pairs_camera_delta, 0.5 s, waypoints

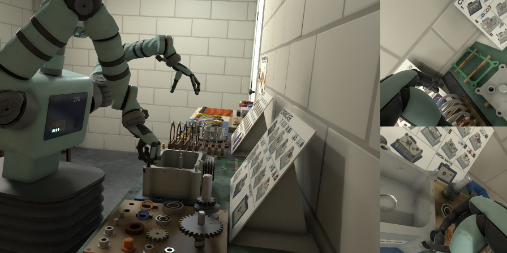R -114 106 932, -6 98 18, 75 16 -65, 1, tips 15 27 90, 16 44 92, 5 38 53. L -22 -139 1350, -6 98 18, -99 -8 11, 81, tips 13 10 103, 18 -89 104, 3 -90 105. Camera 1241, 6 -98 -18

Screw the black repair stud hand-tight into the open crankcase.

R: position x=-1 y=+0 z=+2 rotation rx=-1.4 ry=+23.1 rz=+4.3 grip=-1 thumb thumb_x=+1 thumb_y=+8 thumb_z=-4 index index_x=+2 index_y=-8 index_z=-5 middle middle_x=+0 middle_y=+0 middle_z=+1 | L: position x=-1 y=+0 z=-1 rotation rx=+0.0 ry=+0.0 rz=-0.1
